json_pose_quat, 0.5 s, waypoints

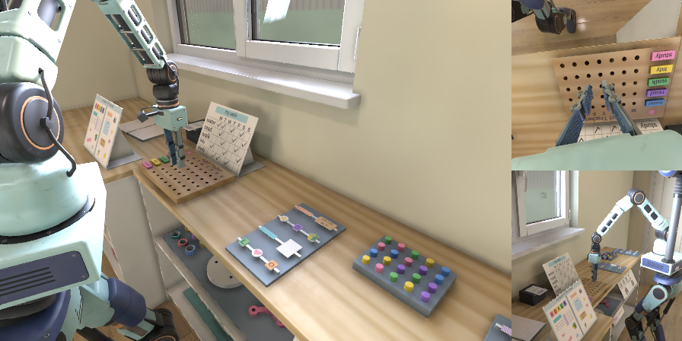R 288 426 854, 0 1 -100, -45 89 1, 24. Base. Camera 204 -481 1281, 33 82 -48, 92 -38 -2
{"arm": {"position": [0.288, 0.426, 0.854], "rotation": [0.002, -0.233, 0.972, 0.004], "gripper": 0.024}, "base": [0.000, 0.000, 0.000]}

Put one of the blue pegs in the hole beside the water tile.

{"arm": {"position": [0.397, 0.260, 0.855], "rotation": [0.004, -0.322, 0.947, 0.003]}}
